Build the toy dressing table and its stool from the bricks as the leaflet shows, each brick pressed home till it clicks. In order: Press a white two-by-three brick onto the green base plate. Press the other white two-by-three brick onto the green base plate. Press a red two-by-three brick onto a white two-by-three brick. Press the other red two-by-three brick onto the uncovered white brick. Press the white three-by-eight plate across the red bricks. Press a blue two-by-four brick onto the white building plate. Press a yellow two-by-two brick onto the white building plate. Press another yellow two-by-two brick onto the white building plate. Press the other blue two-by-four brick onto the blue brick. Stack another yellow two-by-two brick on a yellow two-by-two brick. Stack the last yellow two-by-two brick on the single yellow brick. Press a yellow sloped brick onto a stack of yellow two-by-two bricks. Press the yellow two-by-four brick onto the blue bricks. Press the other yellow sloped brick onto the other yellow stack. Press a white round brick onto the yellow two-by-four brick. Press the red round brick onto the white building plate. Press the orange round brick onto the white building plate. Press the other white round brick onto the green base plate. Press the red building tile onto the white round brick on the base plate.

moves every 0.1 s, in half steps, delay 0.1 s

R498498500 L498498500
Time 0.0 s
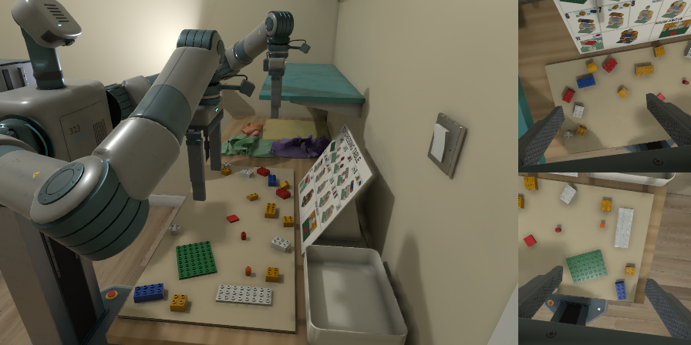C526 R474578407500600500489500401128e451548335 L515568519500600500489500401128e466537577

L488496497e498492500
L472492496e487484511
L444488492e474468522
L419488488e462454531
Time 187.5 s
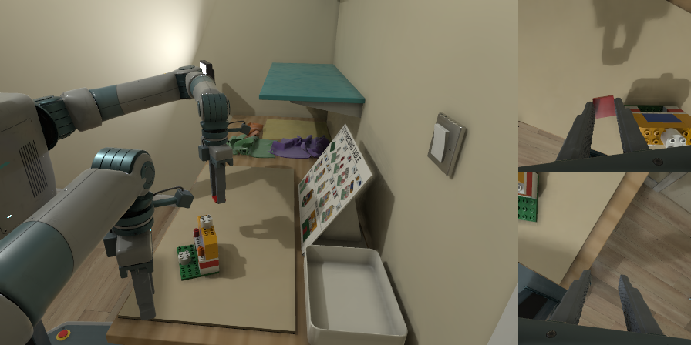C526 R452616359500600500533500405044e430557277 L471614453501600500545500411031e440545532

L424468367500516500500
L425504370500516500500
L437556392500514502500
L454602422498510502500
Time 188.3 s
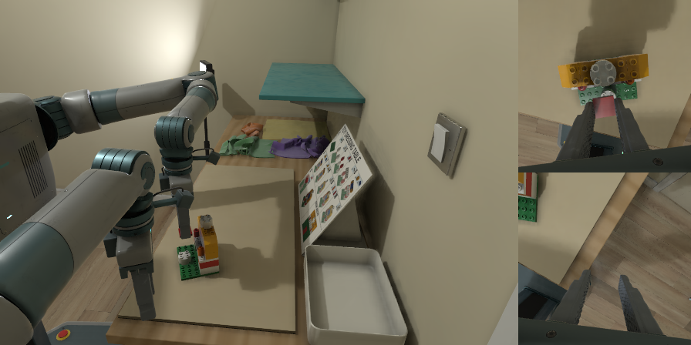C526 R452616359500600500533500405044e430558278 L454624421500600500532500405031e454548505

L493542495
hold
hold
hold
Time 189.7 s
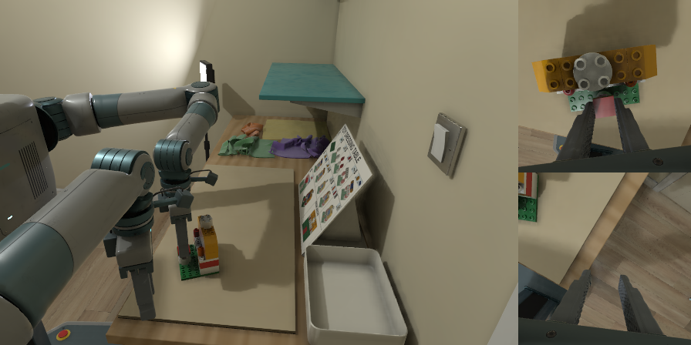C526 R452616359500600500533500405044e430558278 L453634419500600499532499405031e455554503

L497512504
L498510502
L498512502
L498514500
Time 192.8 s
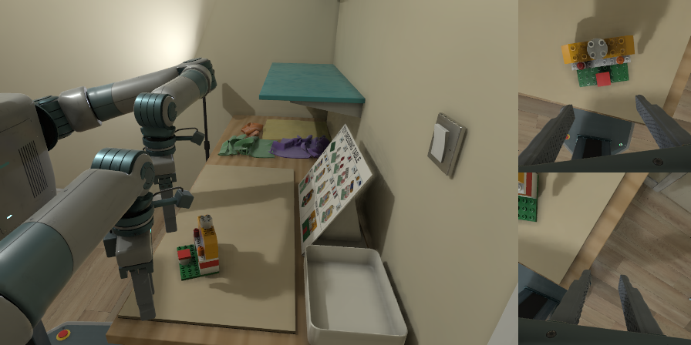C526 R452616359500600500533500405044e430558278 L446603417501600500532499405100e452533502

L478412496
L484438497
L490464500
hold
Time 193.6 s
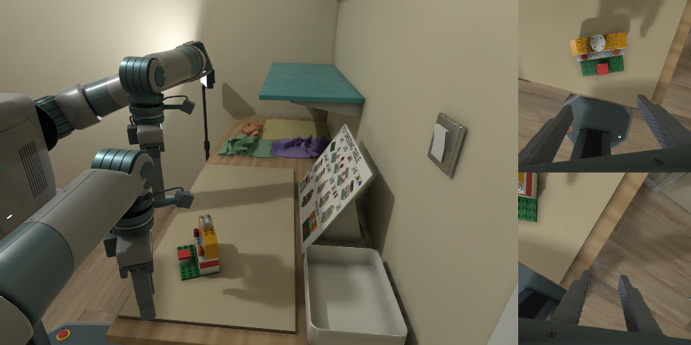C526 R452616359500600500533500405044e430558278 L443590416500600500532500405100e450526501

hold
hold
hold
hold
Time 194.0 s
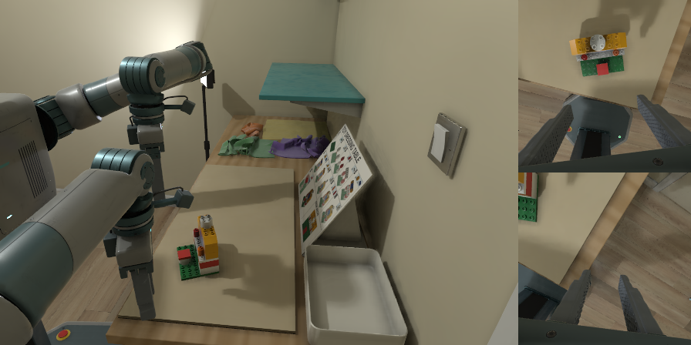C526 R452616359500600500533500405044e430558278 L443590416500600500532500405100e450526501

hold
hold
hold
hold
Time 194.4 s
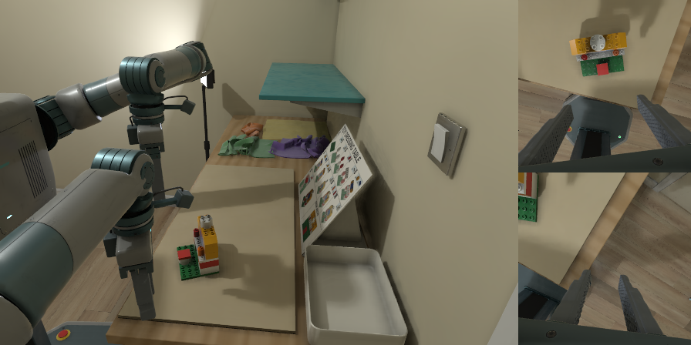C526 R452616359500600500533500405044e430558278 L443590416500600500532500405100e450526501

done
